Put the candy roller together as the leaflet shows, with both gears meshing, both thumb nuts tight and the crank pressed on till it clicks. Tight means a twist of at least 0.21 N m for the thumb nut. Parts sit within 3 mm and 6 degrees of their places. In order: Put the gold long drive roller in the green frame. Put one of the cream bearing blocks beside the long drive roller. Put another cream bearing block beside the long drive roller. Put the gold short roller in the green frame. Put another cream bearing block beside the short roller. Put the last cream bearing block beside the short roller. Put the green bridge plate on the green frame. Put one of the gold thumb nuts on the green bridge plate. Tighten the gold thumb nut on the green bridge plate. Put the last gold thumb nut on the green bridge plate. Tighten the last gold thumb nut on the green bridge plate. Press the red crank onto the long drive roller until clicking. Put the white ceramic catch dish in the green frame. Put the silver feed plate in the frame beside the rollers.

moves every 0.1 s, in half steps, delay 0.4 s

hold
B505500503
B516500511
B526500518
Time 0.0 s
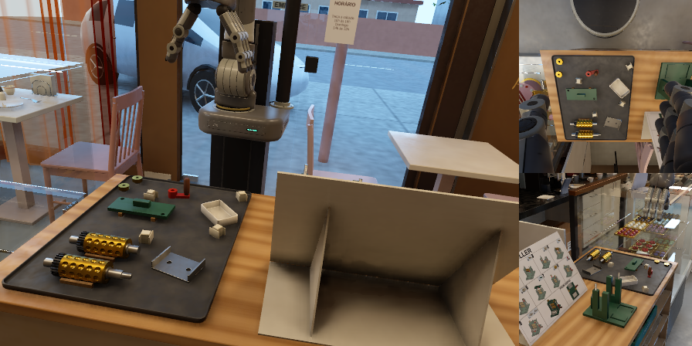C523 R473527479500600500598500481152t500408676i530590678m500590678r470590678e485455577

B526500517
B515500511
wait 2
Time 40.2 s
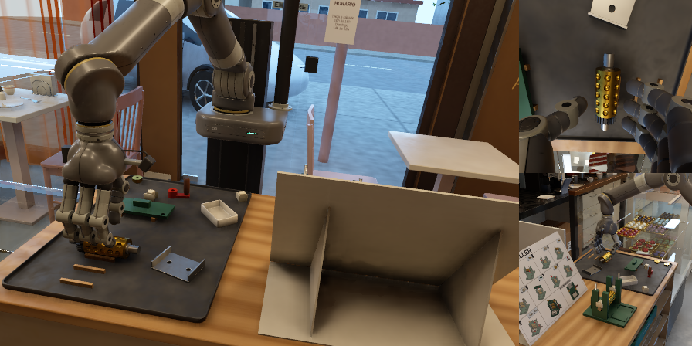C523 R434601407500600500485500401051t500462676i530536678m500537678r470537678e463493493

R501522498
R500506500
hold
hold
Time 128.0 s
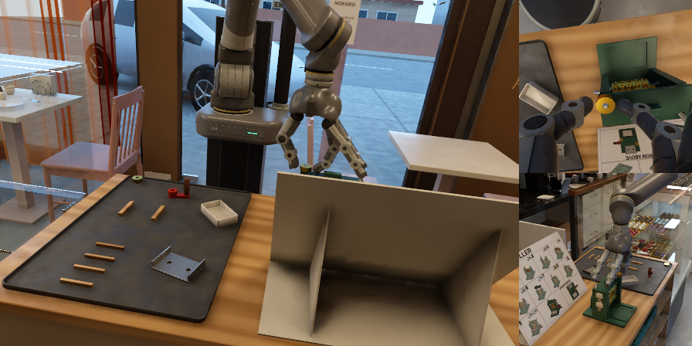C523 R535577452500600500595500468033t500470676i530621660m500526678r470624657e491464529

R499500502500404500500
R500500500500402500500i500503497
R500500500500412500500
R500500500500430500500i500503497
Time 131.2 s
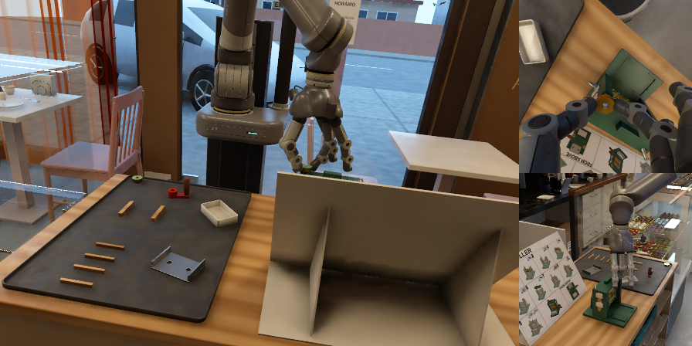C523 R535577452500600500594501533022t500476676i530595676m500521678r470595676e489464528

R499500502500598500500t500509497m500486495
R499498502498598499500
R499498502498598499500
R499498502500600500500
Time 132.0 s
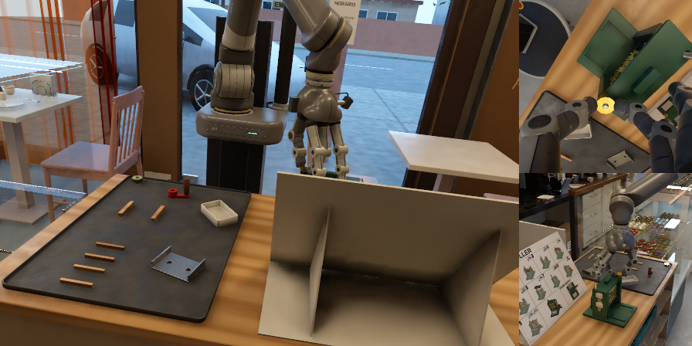C523 R535577452499600499537500407022t500476676i530595677m500522678r470595676e494463531

R500500500500574500500
R500498500500550500500
R500498500500524500500
hold
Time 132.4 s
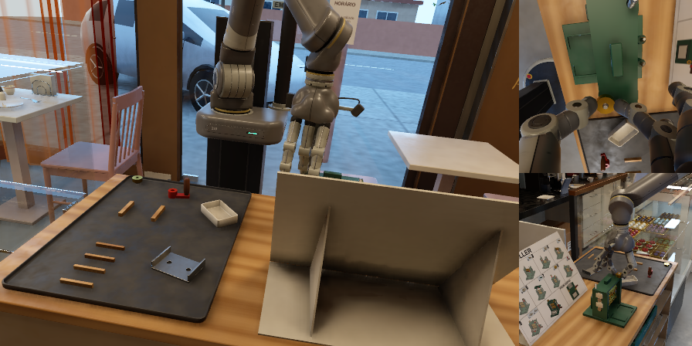C523 R535577452499600500461500408022t500476676i530595677m500522678r470595676e497463532

hold
hold
hold
hold
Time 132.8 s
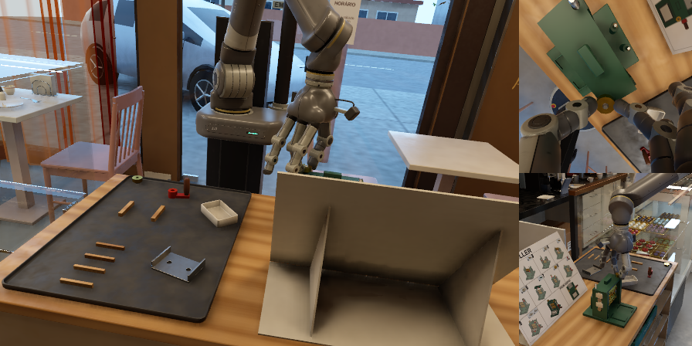C523 R535577452499600500428499431022t500476676i530595677m500522678r470595676e498463532

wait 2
R499498502t500511496i500502499m500482493r500502499
R499498502500502500500t500520492i500505497m500469486r500505498
R499498502500504500500t500528487i500504498m500457477r500504498
R499498502500506500500t500528487i500501500m500457476r500500499
R499498502500520500500t500528487i500498501m500457476r500498501
R499498502500536500500i500497501r500498501
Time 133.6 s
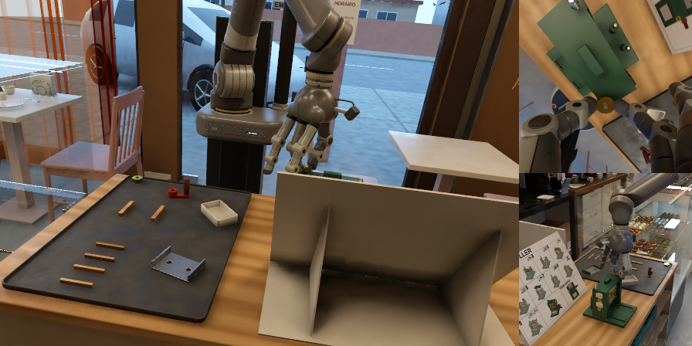C523 R535577452499600500428499431021t500477675i530595676m500521678r470595676e498463532

R500496500500542500500t500528487r500498501
R500496500500542500500
R499498502498542499500
R499498502498544499500i500499501
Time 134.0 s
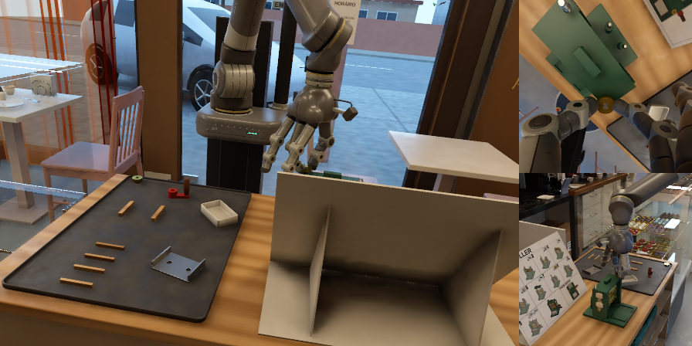C523 R535578452499600500420499439020t500478675i530597675m500520678r470597675e498463532

R499496502500544500500
R500498500501542498500
R500498500501542498500
R500496500500544500500
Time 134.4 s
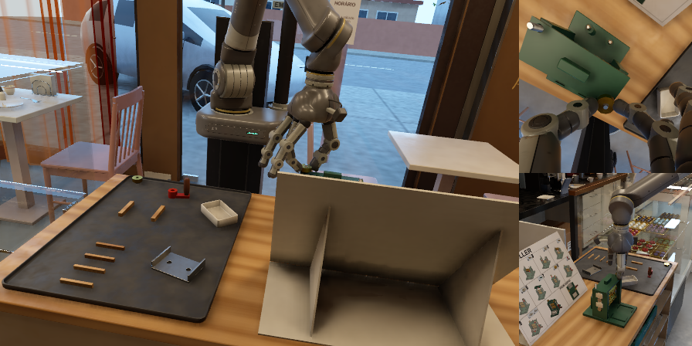C523 R535577452499600499405499469020t500478675i530596676m500521678r470595676e499463533

R500498500500544500500
R500498500500542500500
R498498499500532500500
R500500500500484500500
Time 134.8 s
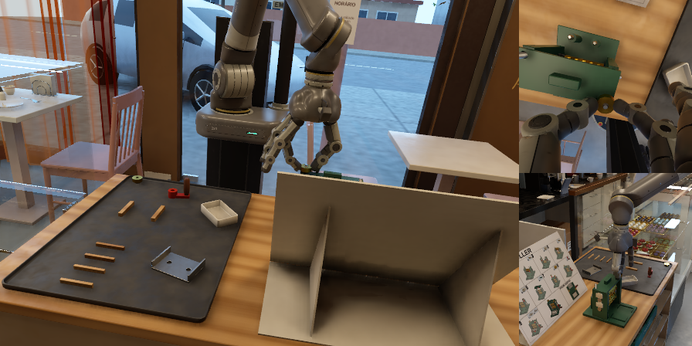C523 R535577452500600500400500501020t500477675i530595677m500521678r470595676e500463533

hold
hold
hold
hold
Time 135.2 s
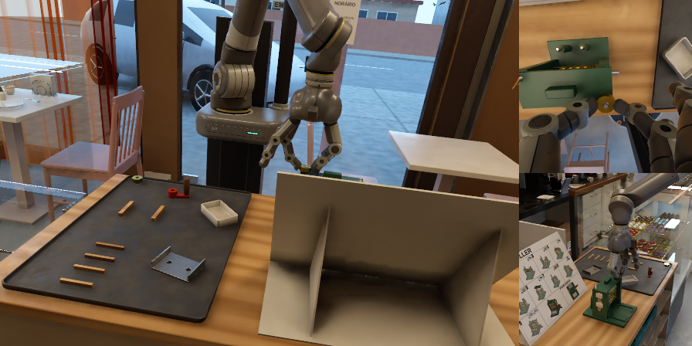C523 R535577452500600500403500523020t500478675i530595677m500521678r470595676e501463533

R500500496500516500500
R499500497500530500500
R500500496498534499500
R498500495498534499500
R496500492500522500500
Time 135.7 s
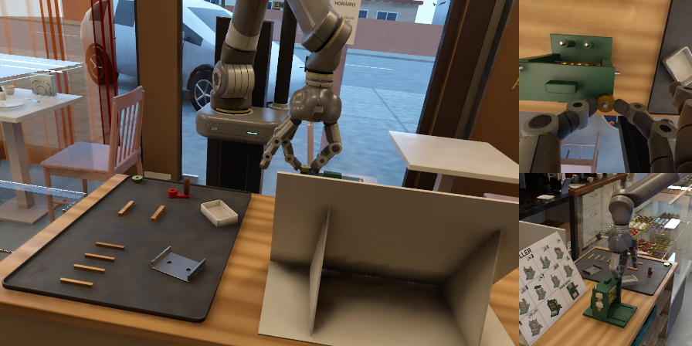C523 R535577452500600500401500514020t500478675i530595677m500521678r470595676e501463533

R495500492
hold
hold
R499500497500500500500
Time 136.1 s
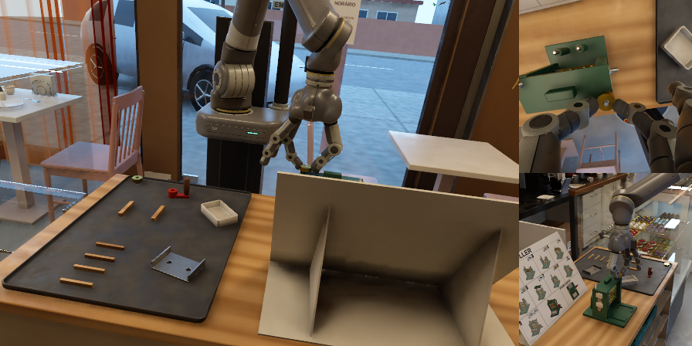C523 R535578453500600500406500535018t500478675i530595677m500520677r470595676e502463534

hold
R499500497
hold
R500500500
hold
